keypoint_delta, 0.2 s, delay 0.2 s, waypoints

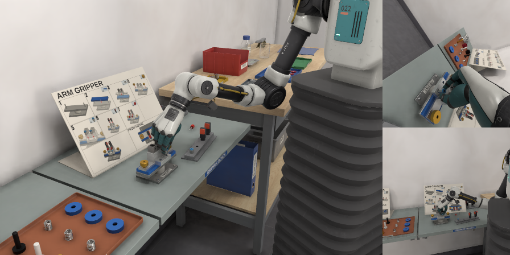R -90 502 960, -27 95 15, -37 4 -93, 2, tips 16 34 124, 16 57 126, 7 44 68, -10 41 61, -21 40 55. Base. Camera 591, 0 41 91, 100 1 0

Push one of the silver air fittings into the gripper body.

R500496500498501496501500505t500504499i500496499m500500499r500501498l500500499 B500500500
